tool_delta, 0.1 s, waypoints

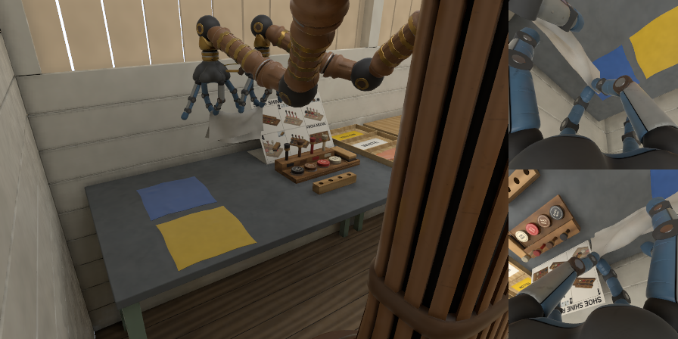R 27 323 1313, 0 100 0, -72 0 69, 0, tips 0 3 177, 115 0 177, 0 21 176, -116 0 177. L -154 323 1215, 0 100 0, 64 0 -77, 0, tips 0 9 177, 115 0 177, 0 -10 177, -124 0 174. Base. Camera 640, -1 42 91, 100 1 0

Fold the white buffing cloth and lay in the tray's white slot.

R501501500500500500501t500505497i500500500m500494497r499500499 L500500500500499500500t500494497i500500500m500509494r495500496 B500469500
